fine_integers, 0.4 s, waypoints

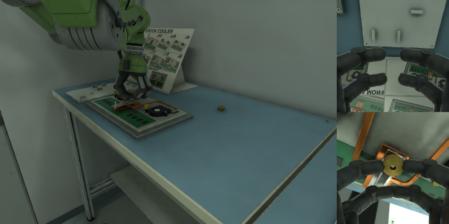R 288 24 39, -17 -4 -99, 49 -87 -5, 18, tips 19 -16 130, 18 18 130, -18 5 129, -18 -5 129. L 463 317 106, 0 0 -100, -2 100 0, 15, tips 18 15 130, 18 -16 131, -18 -15 130, -18 15 130. Base. Camera -62 -585 283, 59 70 -39, 76 -65 -1
28830,2422,3896,-30205,-8017,2711,1828,1892,-1637,12995,1842,1790,13026,-1842,510,12898,-1842,-495,12914,46251,31701,10568,-320,31396,12,1512,1842,1521,13026,1842,-1591,13064,-1842,-1488,13007,-1842,1527,13043,0,0,0

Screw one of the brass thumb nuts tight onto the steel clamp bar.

28784,4078,3891,-30628,6794,2722,359,1887,-107,12093,1842,-711,11493,-1842,-1563,11315,-1842,1698,11304,46274,31720,10551,-320,31406,19,1525,1842,1508,13022,1842,-1623,13066,-1842,-1542,13003,-1842,1506,13034,21,-8,-2
